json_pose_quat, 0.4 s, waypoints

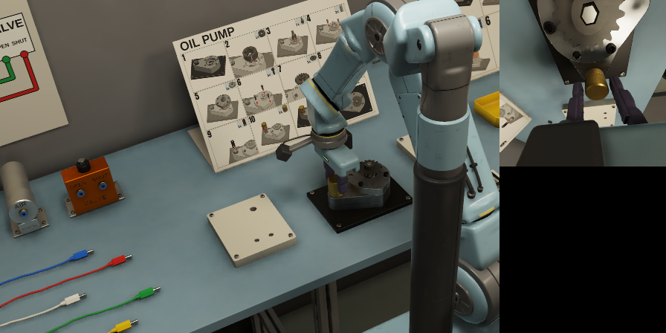R 459 45 73, 0 0 -100, -100 -2 0, 36. Camera -518 540 972, 75 -25 -61, -40 -91 -12
{"arm": {"position": [0.459, 0.045, 0.073], "rotation": [0.001, 0.715, -0.699, 0.001], "gripper": 0.036}}

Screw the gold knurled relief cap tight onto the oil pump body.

{"arm": {"position": [0.451, 0.059, 0.073], "rotation": [0.000, 0.955, -0.296, 0.001]}}
